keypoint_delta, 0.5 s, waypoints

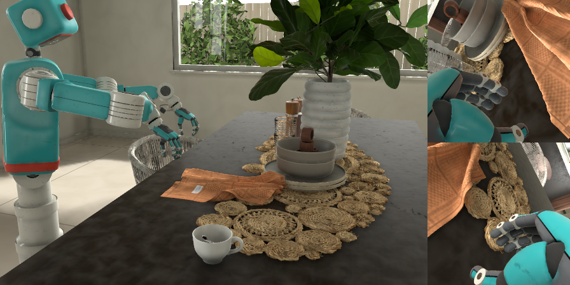R -123 334 1109, 2 100 -4, 94 -3 -33, 30, tips 9 11 82, 14 51 83, 2 51 83, -8 52 81, -18 53 72. L -93 336 1384, 2 100 -1, -98 2 22, 30, tips 10 -11 82, 14 -51 83, 3 -51 83, -8 -52 80, -18 -53 72. Camera 480, 0 26 97, 100 0 0

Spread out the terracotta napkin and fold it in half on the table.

R481498536507501507499501510t500500500m500500500l500499500 L502500501500499499500499500t500500500m500500500r500501500l500500500
